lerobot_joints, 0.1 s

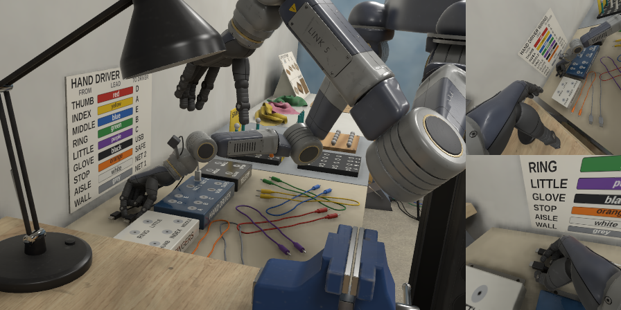R joints 37 30 -57 71 21 -37 57, 637 -147 14, 28 55 -79, 89 -45 0, 12, tips 16 28 124, 15 66 125, 7 44 74, -10 40 66, -21 39 60. L joints 48 78 -50 99 85 -93 -9, 480 168 338, 5 2 -100, -59 81 -2, 96, tips 15 12 123, 21 -106 124, 4 -106 125, -13 -107 122, -28 -104 102. Torso joints 601. Base. Camera 578 980 500, -15 -95 -28, -99 14 6
{"right_j1.pos": 36.9, "right_j2.pos": 30.3, "right_j3.pos": -57.0, "right_j4.pos": 70.8, "right_j5.pos": 21.1, "right_j6.pos": -37.3, "right_j7.pos": 57.4, "right_grip.pos": 12, "right_thumb_x.pos": 16.0, "right_thumb_y.pos": 28.0, "right_thumb_z.pos": 123.9, "right_index_x.pos": 15.5, "right_index_y.pos": 65.5, "right_index_z.pos": 125.3, "right_middle_x.pos": 6.7, "right_middle_y.pos": 43.7, "right_middle_z.pos": 74.4, "right_ring_x.pos": -9.8, "right_ring_y.pos": 39.9, "right_ring_z.pos": 65.9, "right_little_x.pos": -21.0, "right_little_y.pos": 38.7, "right_little_z.pos": 60.0, "left_j1.pos": 47.6, "left_j2.pos": 77.7, "left_j3.pos": -49.5, "left_j4.pos": 99.3, "left_j5.pos": 85.4, "left_j6.pos": -93.3, "left_j7.pos": -9.3, "left_grip.pos": 100, "left_thumb_x.pos": 15.1, "left_thumb_y.pos": 12.0, "left_thumb_z.pos": 123.1, "left_index_x.pos": 21.1, "left_index_y.pos": -105.7, "left_index_z.pos": 124.2, "left_middle_x.pos": 4.0, "left_middle_y.pos": -106.2, "left_middle_z.pos": 125.3, "left_ring_x.pos": -12.5, "left_ring_y.pos": -106.9, "left_ring_z.pos": 121.5, "left_little_x.pos": -28.1, "left_little_y.pos": -104.4, "left_little_z.pos": 102.2, "t1.pos": 600.9, "forward.pos": 0.0, "left.pos": 0.0, "turn_left.pos": 0.0}

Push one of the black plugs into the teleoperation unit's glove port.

{"right_j1.pos": 36.7, "right_j2.pos": 30.3, "right_j3.pos": -57.0, "right_j4.pos": 70.6, "right_j5.pos": 21.1, "right_j6.pos": -37.5, "right_j7.pos": 57.5, "right_grip.pos": 9, "right_thumb_x.pos": 15.1, "right_thumb_y.pos": 31.2, "right_thumb_z.pos": 124.2, "right_index_x.pos": 15.4, "right_index_y.pos": 62.1, "right_index_z.pos": 125.3, "right_middle_x.pos": 6.6, "right_middle_y.pos": 43.8, "right_middle_z.pos": 74.6, "right_ring_x.pos": -9.8, "right_ring_y.pos": 39.9, "right_ring_z.pos": 65.9, "right_little_x.pos": -20.8, "right_little_y.pos": 38.6, "right_little_z.pos": 60.0, "left_j1.pos": 47.5, "left_j2.pos": 77.7, "left_j3.pos": -49.6, "left_j4.pos": 99.1, "left_j5.pos": 85.4, "left_j6.pos": -93.3, "left_j7.pos": -9.4, "left_grip.pos": 100, "left_thumb_x.pos": 15.1, "left_thumb_y.pos": 12.0, "left_thumb_z.pos": 123.1, "left_index_x.pos": 21.1, "left_index_y.pos": -105.7, "left_index_z.pos": 124.2, "left_middle_x.pos": 4.0, "left_middle_y.pos": -106.2, "left_middle_z.pos": 125.3, "left_ring_x.pos": -12.5, "left_ring_y.pos": -106.9, "left_ring_z.pos": 121.5, "left_little_x.pos": -28.1, "left_little_y.pos": -104.4, "left_little_z.pos": 102.2, "t1.pos": 600.7, "forward.pos": -0.2, "left.pos": 0.0, "turn_left.pos": 0.0}
